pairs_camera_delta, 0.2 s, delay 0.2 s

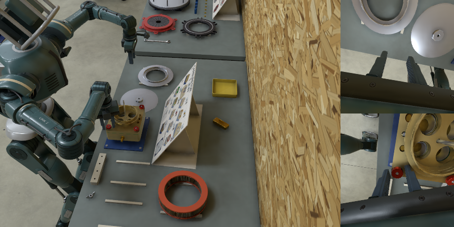R -273 54 1532, 1 73 69, 96 -21 20, 32. L -199 -287 1824, 1 73 69, -11 68 -72, 43. Base. Camera 2019, -1 -73 -68

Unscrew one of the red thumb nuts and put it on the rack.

R: position x=+0 y=-1 z=-1 grip=-32 | L: position x=+0 y=+0 z=+0 | base forward=+0 left=+0 turn_left=+0.0
